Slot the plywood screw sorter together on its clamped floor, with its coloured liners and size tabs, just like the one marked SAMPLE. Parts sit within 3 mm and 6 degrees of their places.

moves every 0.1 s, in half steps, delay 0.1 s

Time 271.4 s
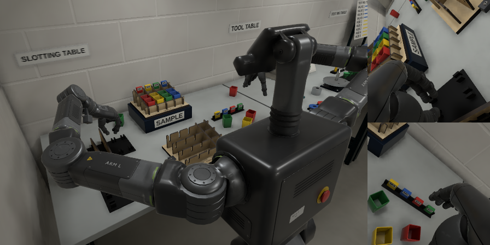C532 R579608494500600500446500584096t515488623i521606624m504606625r487607622l472604602e663564438 L417635446490598518416501445013t515467624i524439625m506439625r490460566l479460559e430595358

L479518497499500503500
L493506497
hold
hold
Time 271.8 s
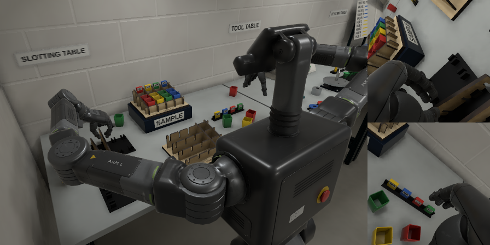C532 R579608494500600500445500584096t515488623i521606624m504606625r487607622l472604602e663564438 L414637446489598518416500445013t515467624i524439625m506439625r490460566l479460559e431596359

hold
hold
hold
L502496499
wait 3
L504510500
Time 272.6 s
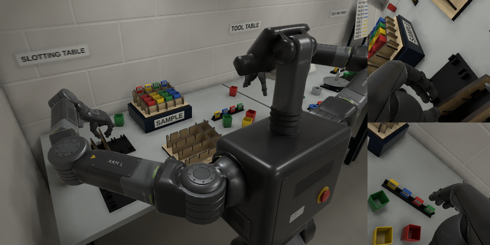C532 R579608494500600500446500584096t515488623i521606624m504606625r487607622l472604602e663564438 L414637446489598518416500445013t515467624i524439625m506439625r490460566l479460559e431596359

L506524501e500504500
L506532501
L502530499
L503528498
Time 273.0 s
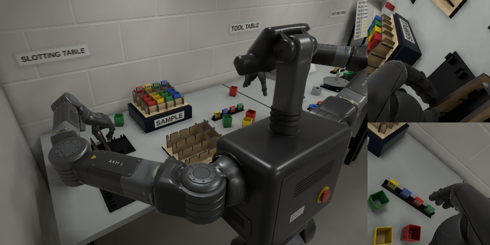C532 R579608494500600500446500584096t515488623i521606624m504606625r487607622l472604602e663564438 L415644447489598518416500445013t515467624i524439625m506439625r490460566l479460559e431598359

L501524497500502500500
L501514497
L501504497500500500500
hold
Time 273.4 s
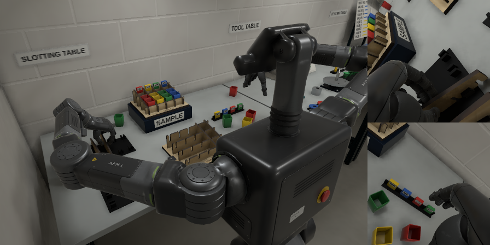C532 R579608494500600500445500584096t515488623i521606624m504606625r487607622l472604602e663564438 L415646446489598518416500446013t515467624i524439625m506439625r490460566l479460559e431600359

hold
Lt500497500i500502500m500503500
Lt500495500i500505500m500505500
Lm500505500
Lt500496500i500505500m500505500
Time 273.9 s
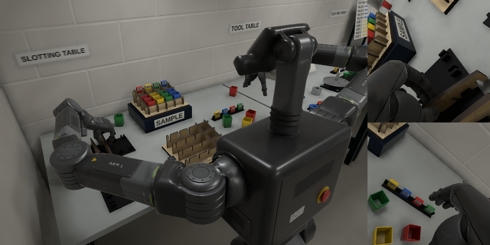C532 R579608494500600500445500584096t515488623i521606624m504606625r487607622l472604602e663564438 L415646446489598518416500446005t515463624i524443625m506444626r490460566l479460559e431600359

Lt500496500i500505500m500505500
Lt500501500i500505500m500501500
Lt501494498i499502499m500503498
Lt502484494i498505497m500506496r500499498l500500498
